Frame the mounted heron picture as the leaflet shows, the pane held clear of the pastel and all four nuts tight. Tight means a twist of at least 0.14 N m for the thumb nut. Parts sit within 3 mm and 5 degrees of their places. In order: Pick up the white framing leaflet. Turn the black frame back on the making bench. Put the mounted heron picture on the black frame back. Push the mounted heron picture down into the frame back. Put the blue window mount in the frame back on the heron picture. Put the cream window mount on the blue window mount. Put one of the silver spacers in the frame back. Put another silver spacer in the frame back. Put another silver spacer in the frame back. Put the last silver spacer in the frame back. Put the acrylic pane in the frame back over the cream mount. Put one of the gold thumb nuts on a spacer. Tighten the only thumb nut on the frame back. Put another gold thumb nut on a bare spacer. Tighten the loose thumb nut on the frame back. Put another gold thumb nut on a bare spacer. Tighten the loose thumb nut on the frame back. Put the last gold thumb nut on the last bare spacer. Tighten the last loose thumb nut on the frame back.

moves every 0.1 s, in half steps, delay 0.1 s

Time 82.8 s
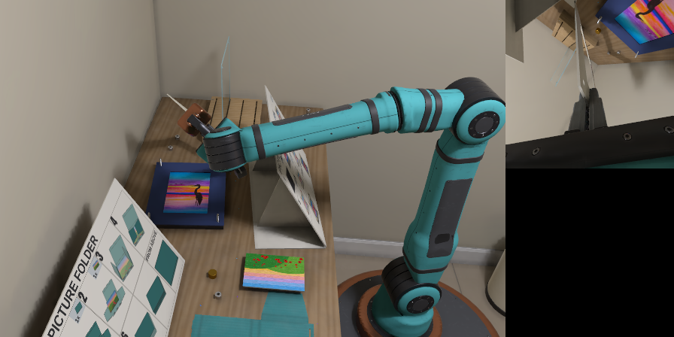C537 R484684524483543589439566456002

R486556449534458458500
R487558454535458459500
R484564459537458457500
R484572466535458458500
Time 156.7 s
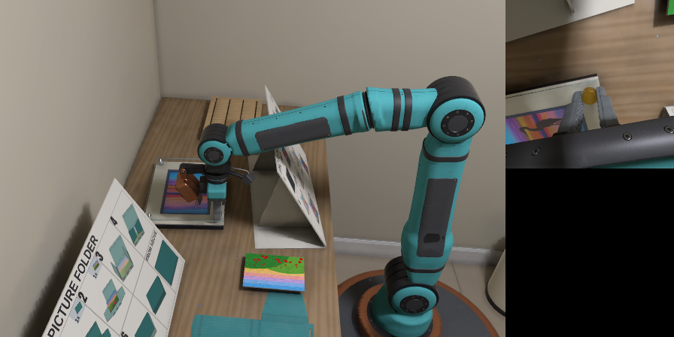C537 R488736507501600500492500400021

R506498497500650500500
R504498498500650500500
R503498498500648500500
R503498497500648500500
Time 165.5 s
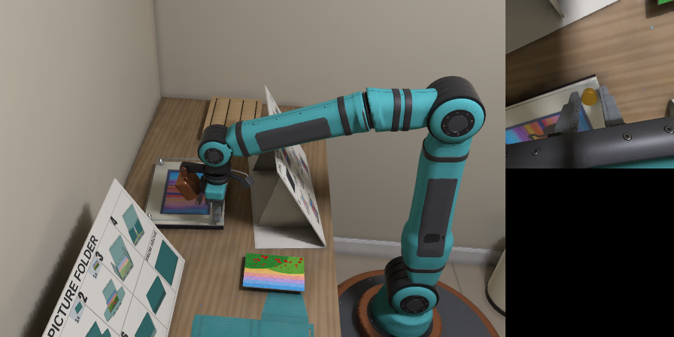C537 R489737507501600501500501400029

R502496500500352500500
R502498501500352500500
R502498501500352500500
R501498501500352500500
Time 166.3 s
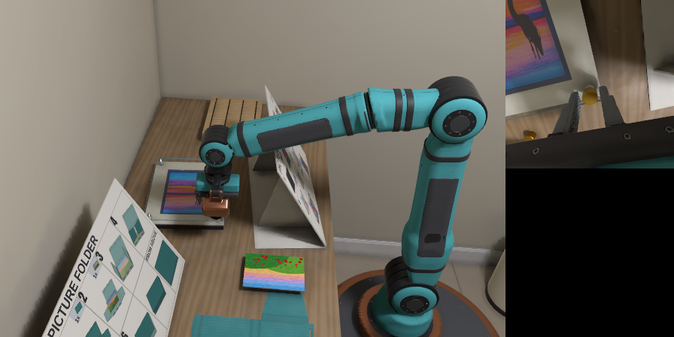C537 R488737507499600501600501510029

R502498500500508500484
R502496501498584499500
R502496501498624499500
R502496500500640500500
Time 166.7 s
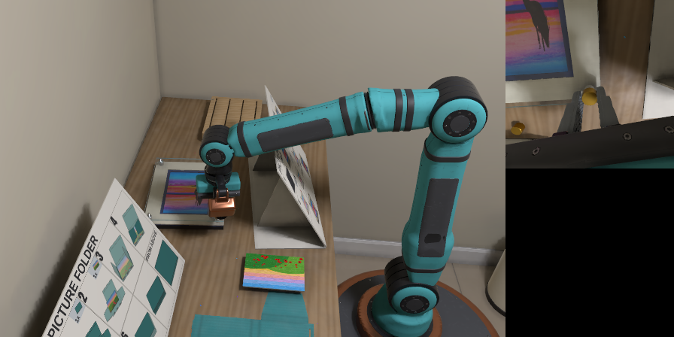C537 R488737507499600501600500508021

R504496500500644500500
R504496499500646500500
R502496499500648500500
R503496500500648500500
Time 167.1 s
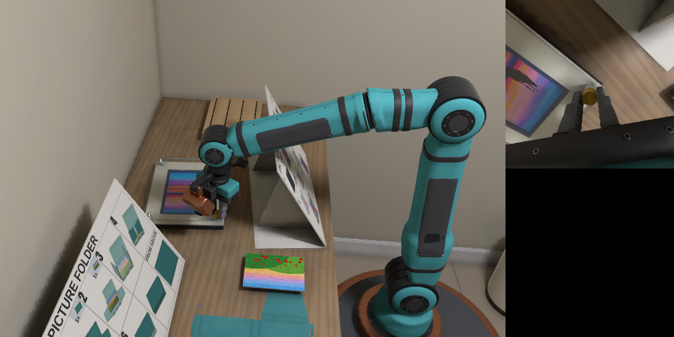C537 R488737507501600501574500433021

R503496500500648500500
R503496499500648500500
R503496499500648500500
R502496498500650500500
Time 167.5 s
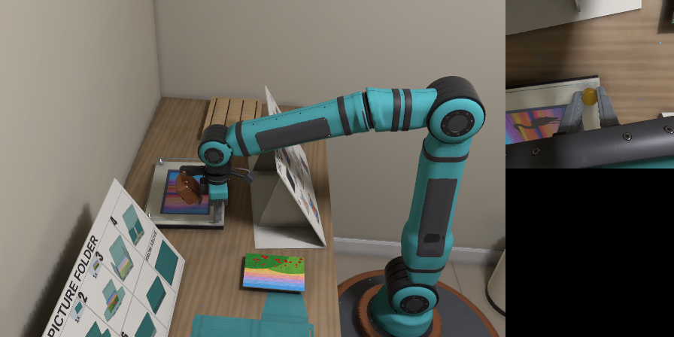C537 R488737507501600500500500400021

R502496500500650500500
R502496499500648500500
R502496499500648500500
R501496499500648500500
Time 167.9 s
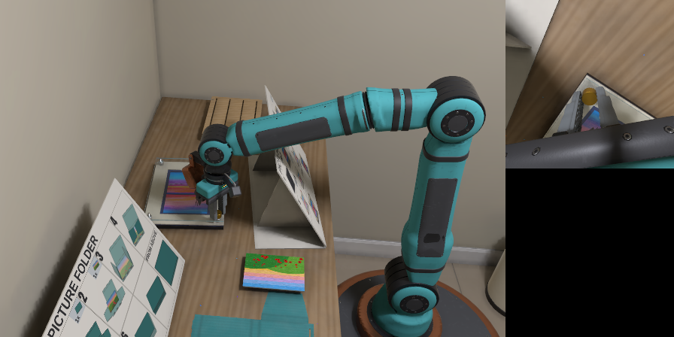C537 R488737507501600499426500433021

R503496500500648500500
R503494499500648500500
R502494498500648500500
R502494500500648500500
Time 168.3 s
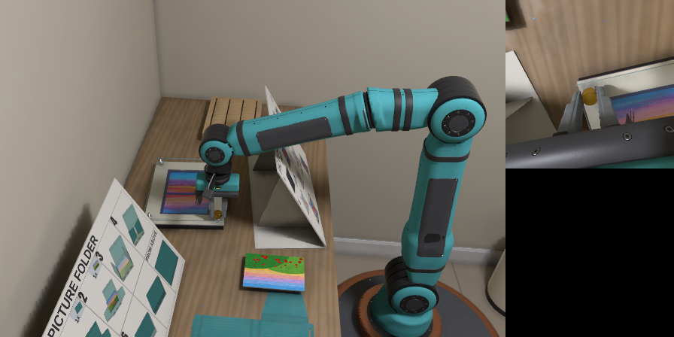C537 R489737507500600499401500510021

R502494500500646500500
R502494499500644500500
R502494499500642500500
R503494500500624500500
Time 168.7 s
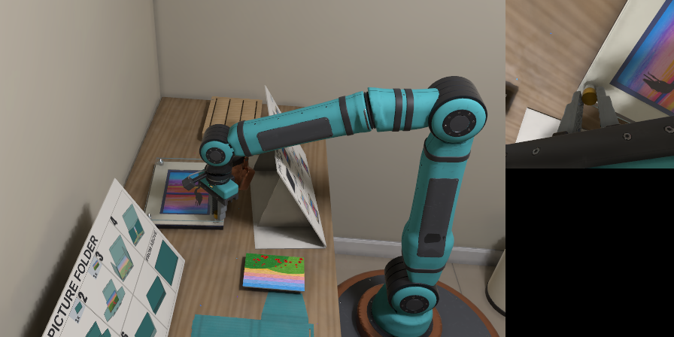C537 R488737507499600499440500580021

R503494499500584500500
hold
hold
hold
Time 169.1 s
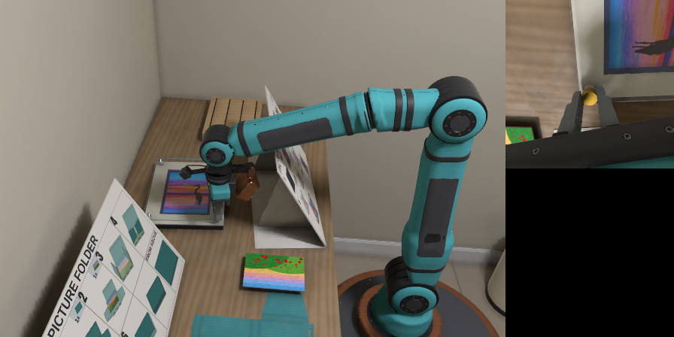C537 R488737507499600500482500598021

hold
R502494500500456500514
R502494500500412500508
R502496500500376500500
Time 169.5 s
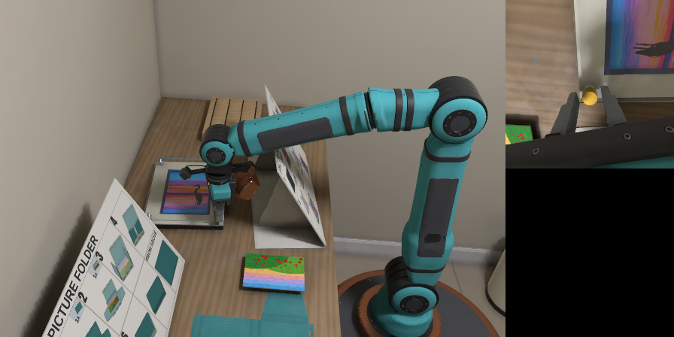C537 R488736507499600500472500596034

R503500499500364500500
R503500499500360500500
R503498500500358500500
R503498500500356500500
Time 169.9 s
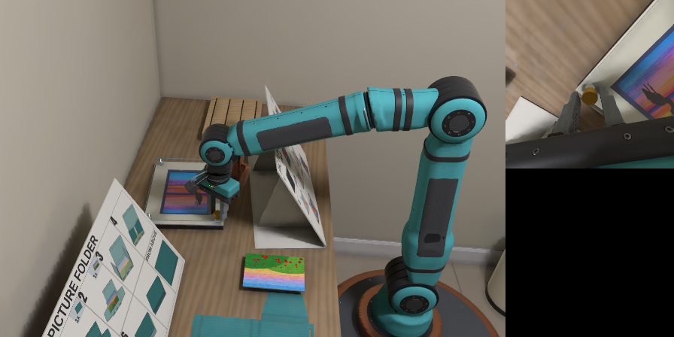C537 R488737507500600499414501551029

R504498498500354500500
R504498499500354500500
R504496500500352500500
R502496500500352502500
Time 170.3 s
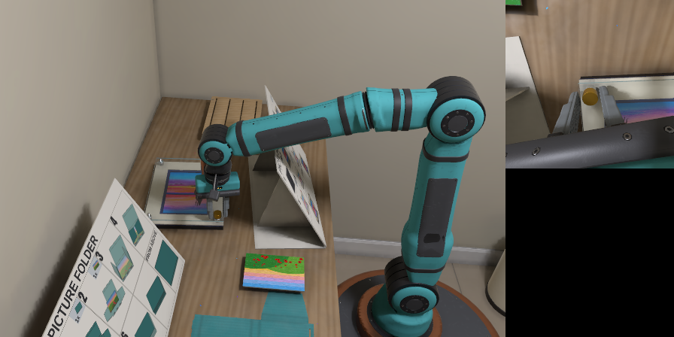C537 R489737507501600499404501471029

R502496501499352502500
R503496499499352502500
R503498500500352500500
R503498501500352500500
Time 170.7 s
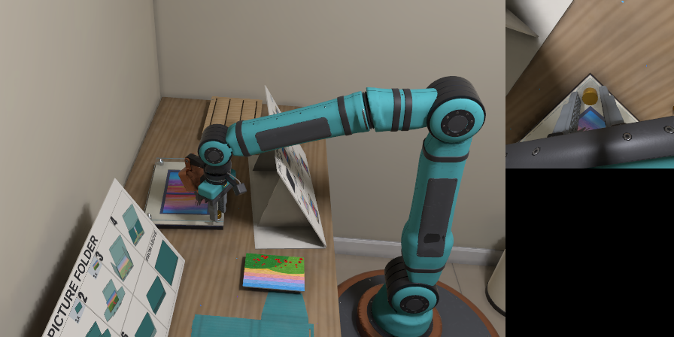C537 R489737507501600500457500410029

R503498501500352500500
R502498502500352500500
R502496500500352500500
R502496501500352500500
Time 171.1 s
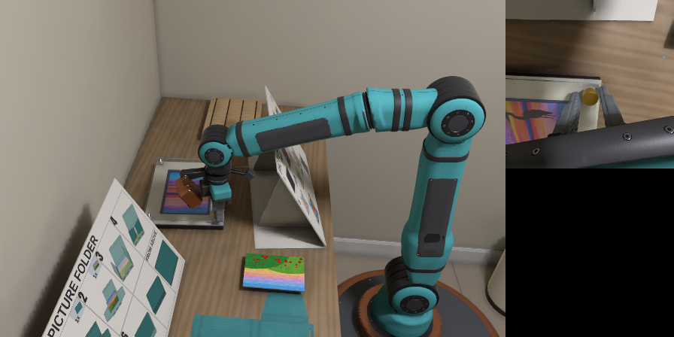C537 R488737507501600501538501408029

R503496499500352500500
R503498500500354500500
R502498499500356500500
R502498499500358500500
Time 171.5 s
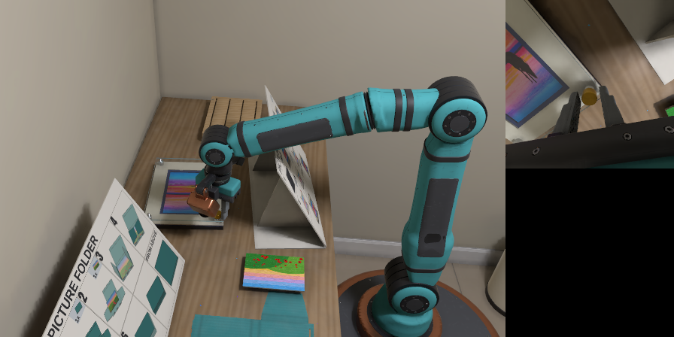C537 R488737507500600502594501466029

R502498500500358498500
R502498500500406498495
R502498500500490500500
R502496501500572500485
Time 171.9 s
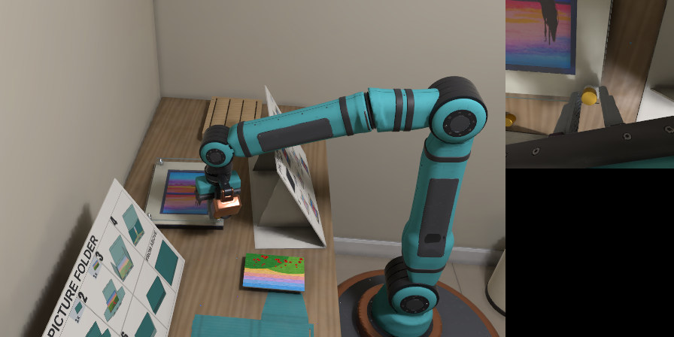C537 R488737507499600501594500533024

R504496499500622500500
R504496501500642500500
R504496500500646500500
R504496499500648500491
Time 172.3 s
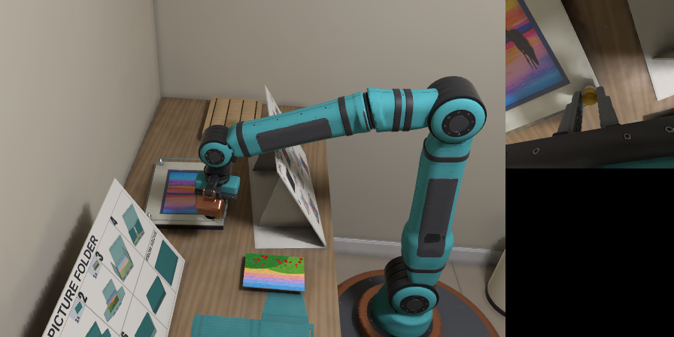C537 R488737507500600501596500471021

R504496500500648500500
R503496501500650500500
R503496500500650500500
R503496499500650500500
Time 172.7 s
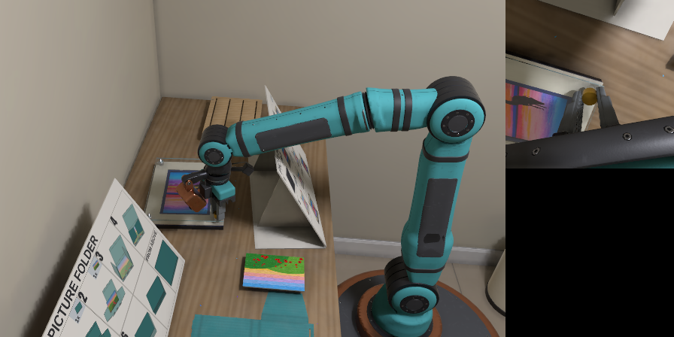C537 R488737507501600501543500410021

R504496499500648500500
R504496500502648500500
R504496500502648500500
R504496499500648500500
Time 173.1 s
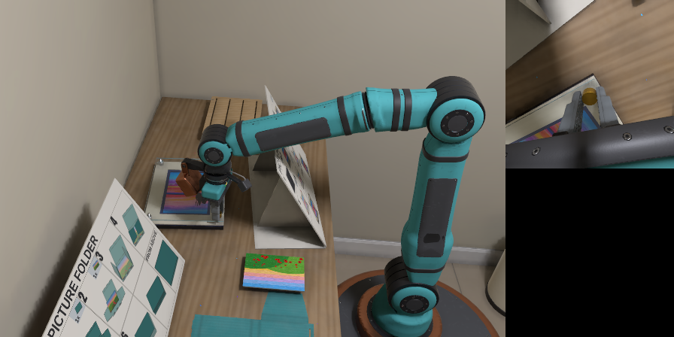C537 R488737507501600500461500408021

R504496500500648500500
R503496500500648500500
R503496500501648498500
R503496499501648498500
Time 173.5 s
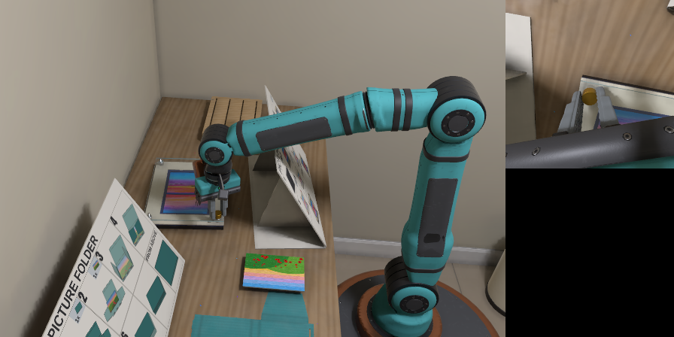C537 R489737507500600499406500467021

R502496500500648500500
R502496500500648500500
R502496500500646500500
R503496501500644500500
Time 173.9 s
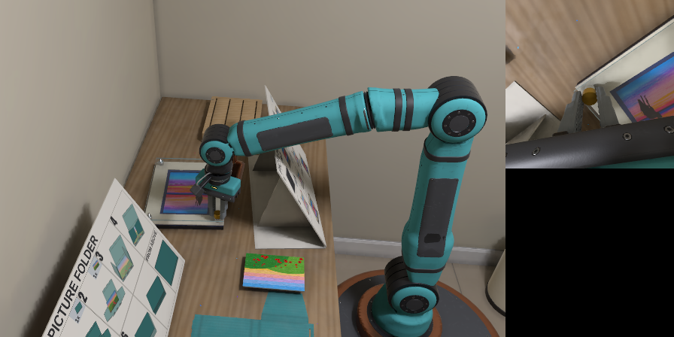C537 R488737507499600499412500548021

R503496501500642500500
R503496500500628500500
R503496499500588500500
hold
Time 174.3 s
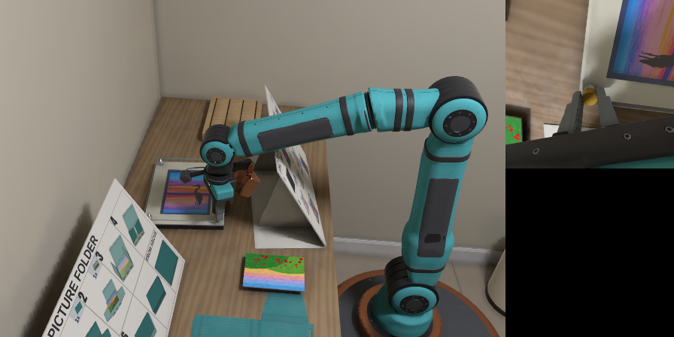C537 R488737507499600500470500595021

hold
hold
R502496500500502500500
hold
hold
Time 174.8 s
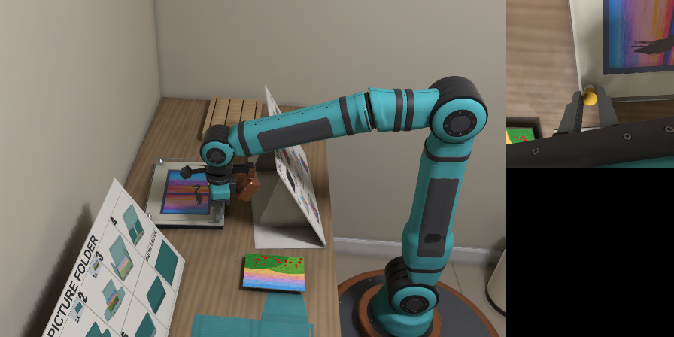C537 R488737507499600500482500598021

R502496500500456500514
R502496500500412500508
R502496500500376500500
R503498499500364500500
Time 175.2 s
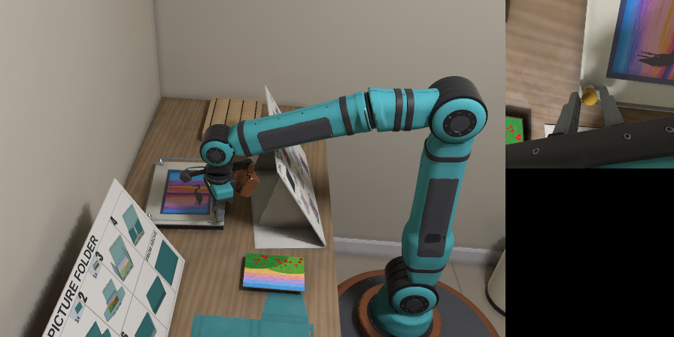C537 R488737507499600499456500590029

R503498499500358500500
R503498500500354500500
R504498499500352500500
R504498500500352500500
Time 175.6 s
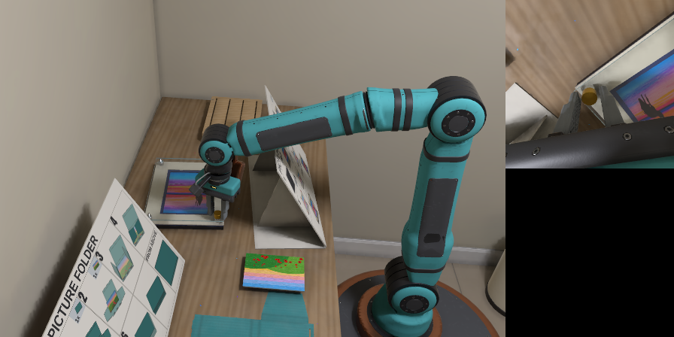C537 R488737507500600499405501531029

R504496499500352500500
R502496500500352502500
R502496500500352502500
R503498499499352502500
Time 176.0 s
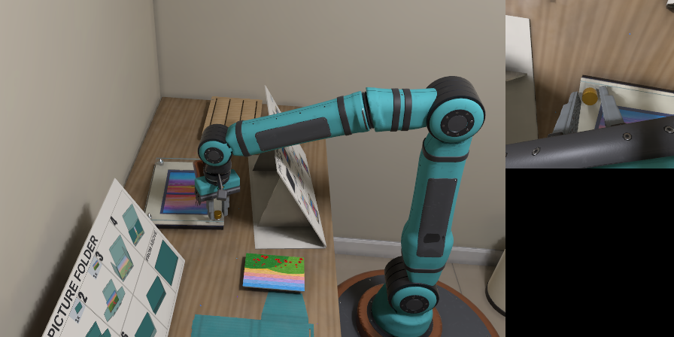C537 R489737507501600499413501450029

R503496500500352500500
R503496500500352500500
R503496501500352500500
R502496499500352500500
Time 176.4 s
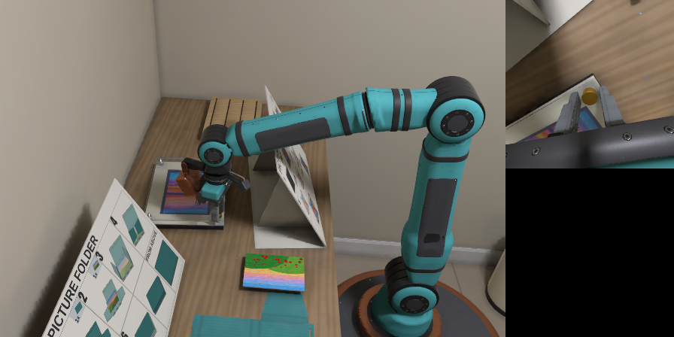C537 R489737507502600500479501402029

R502498500500352500500
R502498500500352500500
R502498501500352500500
R502498501500352500500
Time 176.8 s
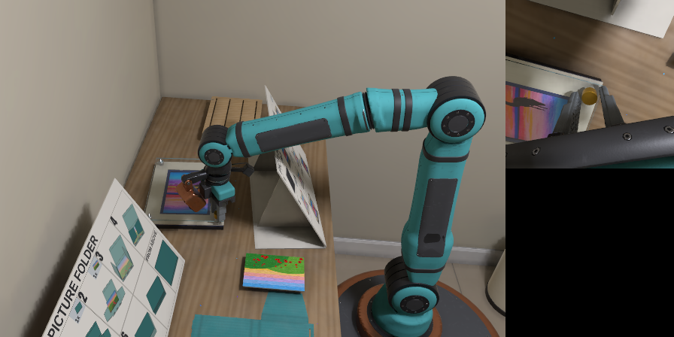C537 R488737507501600501558501419029

R503498500500352500500
R503498500499356498500
R502496499497358499500
R502498500498360500495
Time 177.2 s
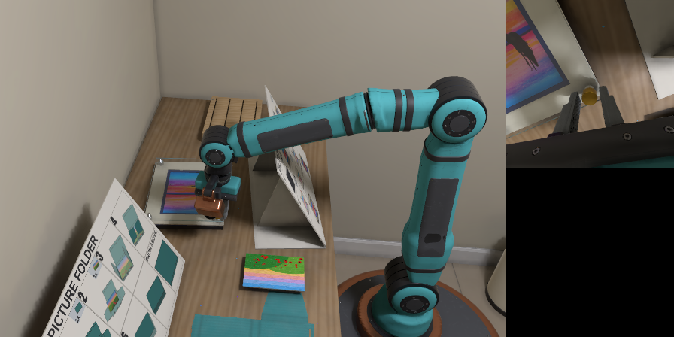C537 R488737507500600502599500488029

R502498500500414500500
R502498500500500500500
R502496501500578500489
R502498501500620500500
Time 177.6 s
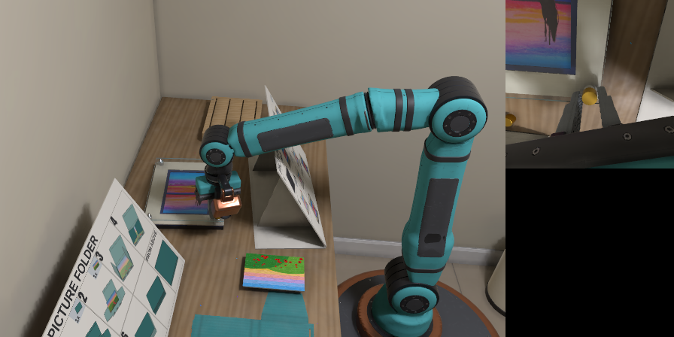C537 R488737507499600501597500525021

R502498500500638500500
R502498500500644500500
R504498499500646500492
R504498498500648500500
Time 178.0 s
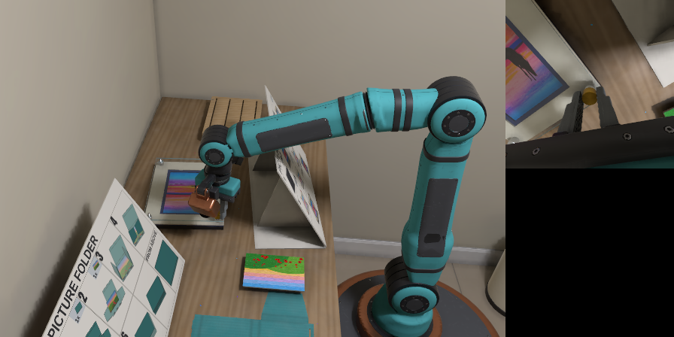C537 R488737507500600501587500452021

R503498498500648500500
R503498500500648500500
R503498499500648500500
R503498499500648500500
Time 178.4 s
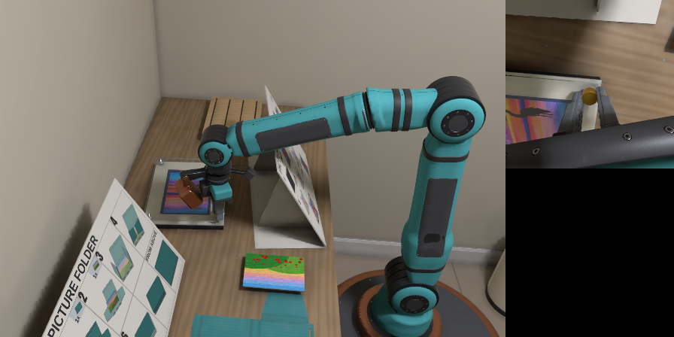C537 R488737507501600500523500403021

R502498500500648500500
R502498500500648500500
R502498499500648500500
R503498501500648500500
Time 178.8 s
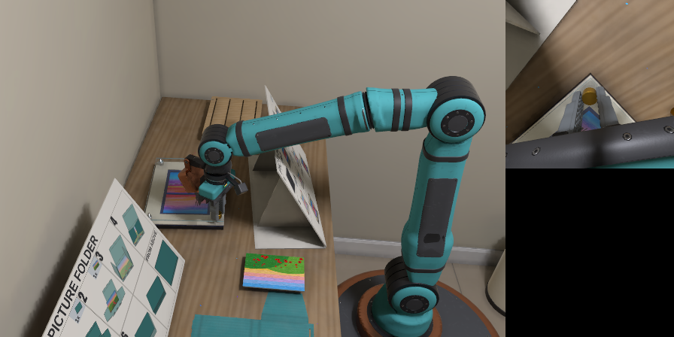C537 R489737507501600499443500418021

R503498500500648500500
R503498500500650500500
R502498501501650498500
R502498500500648498500
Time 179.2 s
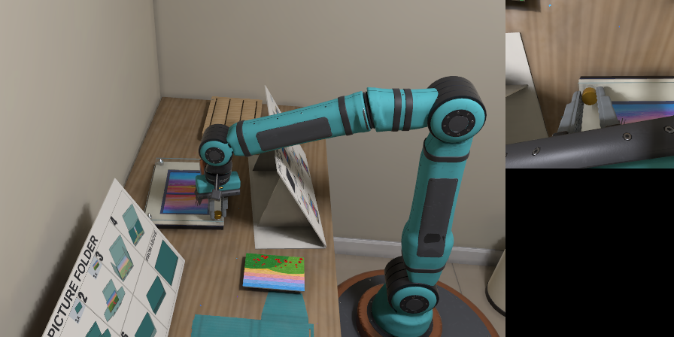C537 R489737507500600499401500488021

R502498500500646500500
R502498502500644500500
R503498501500644500500
R503498501500642500500
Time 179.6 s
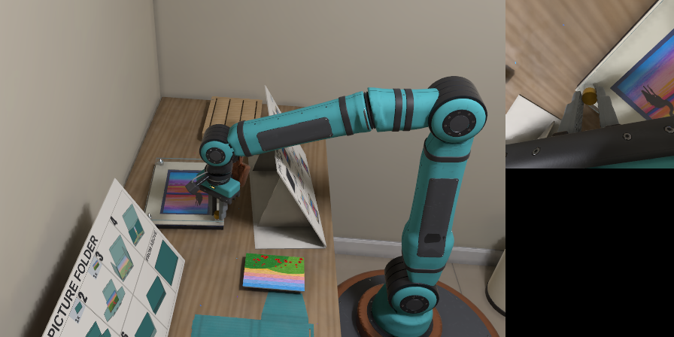C537 R488737507499600499424500564021

R503498500500628500500
R503498499500588500500
hold
R502498499500518500500
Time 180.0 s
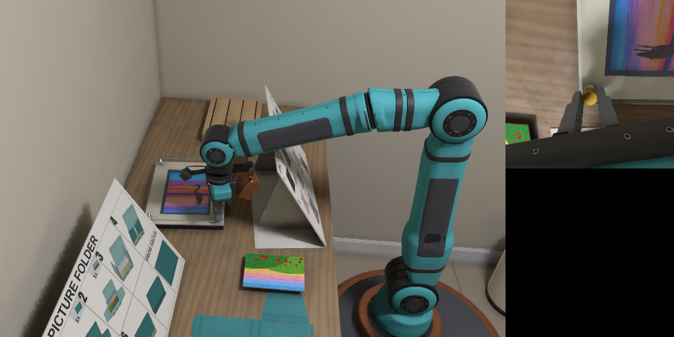C537 R488737507499600500478500598021

hold
hold
hold
R502498500500456500515
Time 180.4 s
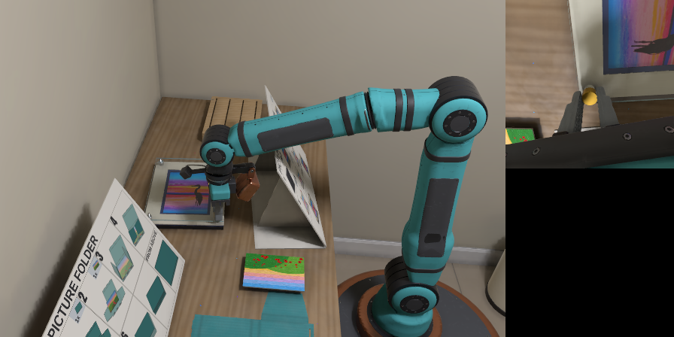C537 R488737507499600500483500599021

R502498500500410500508
R502496500500376500500
R503496499500362500500
R503496499500358500500
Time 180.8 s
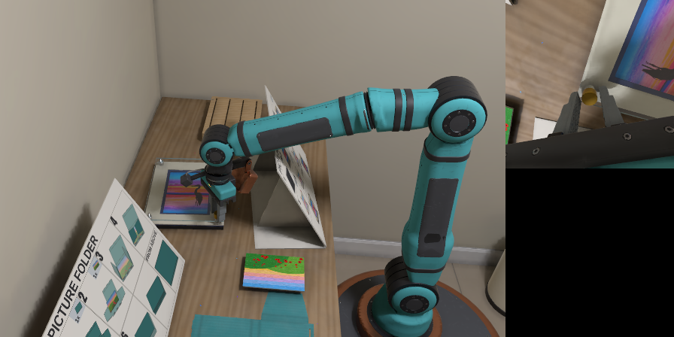C537 R488737507499600499440500580029

R503496500500354500500
R503496500500354500500
R503496501500352500500
R502496500500352500500
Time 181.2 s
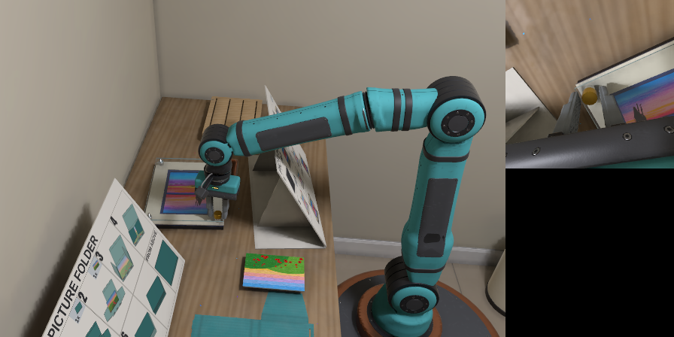C537 R488737507501600499401501511029

R502496500500352500500
R502496500500352502500
R504498500499352502500
R504498501499352502500
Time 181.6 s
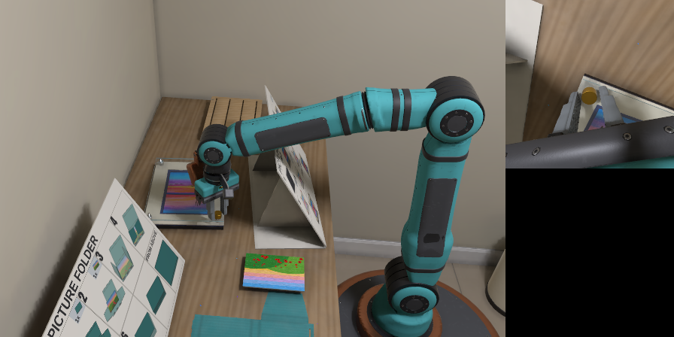C537 R488737507501600500425501433029

R503498500500352500500
R503496501500352500500
R502496499500352500500
R502496500500352500500
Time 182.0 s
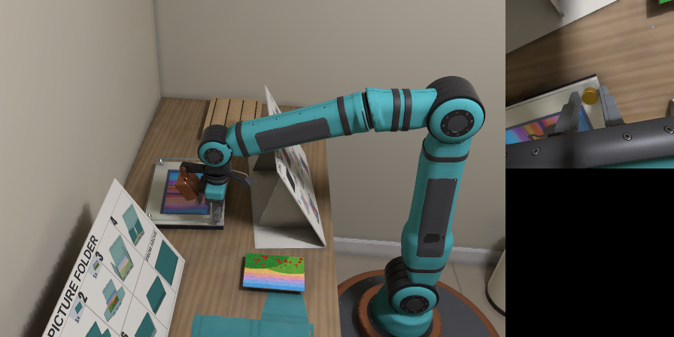C537 R488737507501600501500501400029

R502498500500352500500
R502498501500352500500
R503498499500352500500
R503498500500354500500
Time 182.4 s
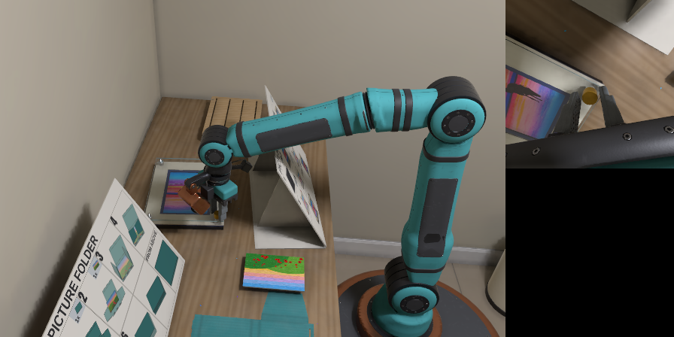C537 R488737507500600502574501433029

R503498500500356500500
R502498499499356498500
R502498500500358498495
R502498500500414500500
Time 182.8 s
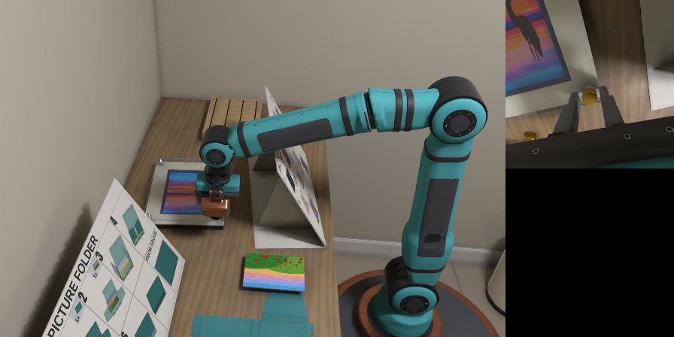C537 R488737507499600501600500508029

R502498500500500500500
R503498499500580500489
R503498499500624500500
R502498500500642500500
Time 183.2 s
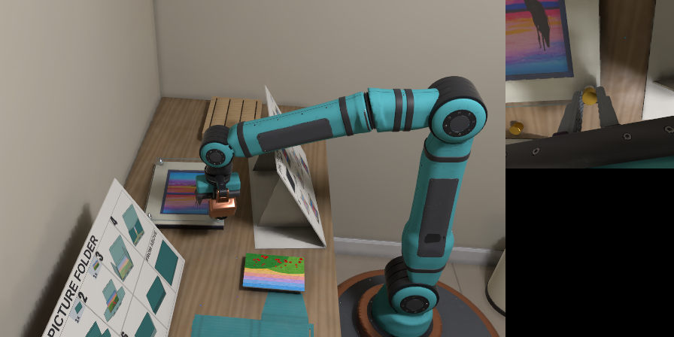C537 R488737507500600501600500509021

R502498500500648500500
R502498500500648500492
R502498499501648502500
R503498500501648502500
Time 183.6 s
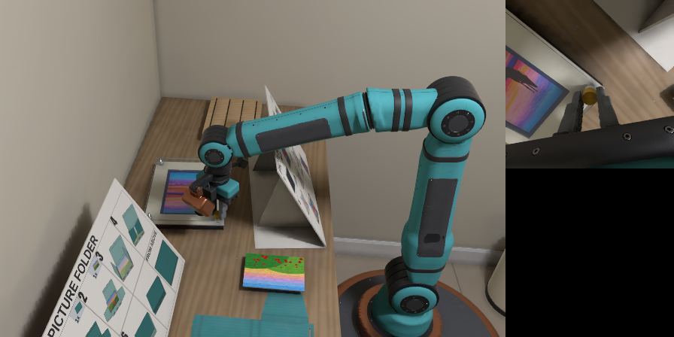C537 R488737507501600501574500433021

R503498500501650501500
R503498499500462500500
hold
hold
